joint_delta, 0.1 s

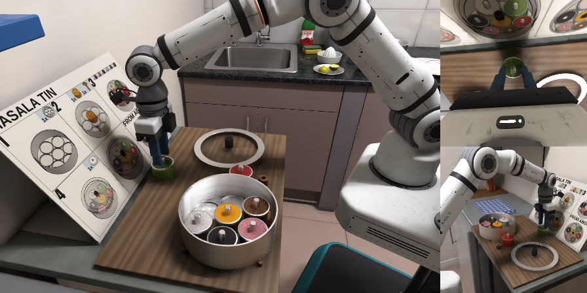R joints -41 41 73 0 66 16, 547 420 75, 0 0 -100, 41 -91 0, 35. Torso joints 443. Camera 72 793 490, 51 -65 -56, -80 -60 -3

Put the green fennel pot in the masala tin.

R500504506500489500500
